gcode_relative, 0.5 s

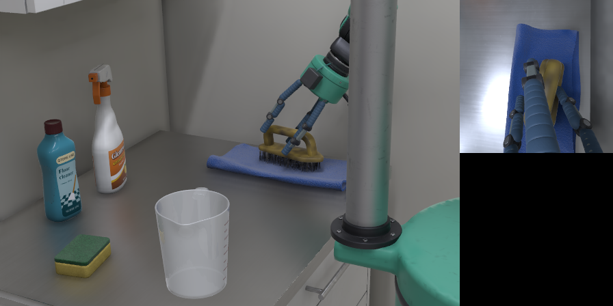R 585 608 74, -21 54 -81, 72 65 24, 71. Camera -871 -58 668, 82 45 -36, 47 -88 -3

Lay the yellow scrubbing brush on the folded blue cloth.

G91 G1 X6.0 Y-15.2 Z20.5 A-6.9 B-2.4 C0.1 S70.6
